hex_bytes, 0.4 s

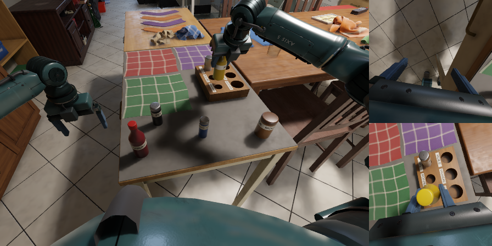R 127 301 559, -10 87 48, 98 0 20, 41. L -328 426 362, 0 100 0, 96 0 27, 110. Base. Head -16 48. Camera 1181, 0 74 67, 100 0 0

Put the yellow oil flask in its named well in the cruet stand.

A78A7D98175F7FF923ADF800800800800800800000800800800800800
